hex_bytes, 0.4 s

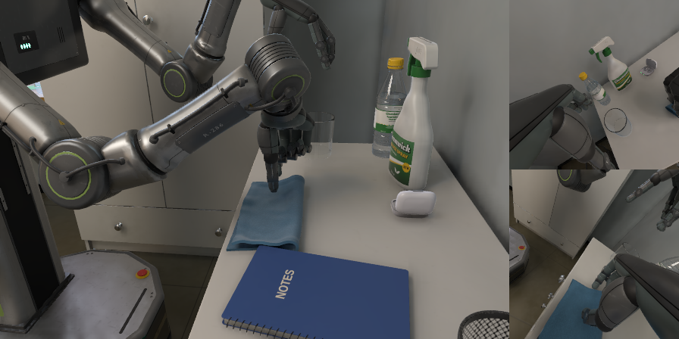R 28 325 671, -1 100 0, 17 0 98, 27, tips 18 25 148, 18 86 149, 8 52 88, -12 48 78, -26 47 71. L 85 157 892, 0 100 0, -99 0 15, 114, tips 18 13 147, 25 -124 148, 5 -124 149, -15 -125 145, -33 -123 122. Camera 364, -2 42 91, 100 4 0

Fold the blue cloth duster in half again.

7FB8098107FB7F77EEC3A800800800800800800800800800800800800800800800801800800800800800000800800800800800800800800800800800800800800800
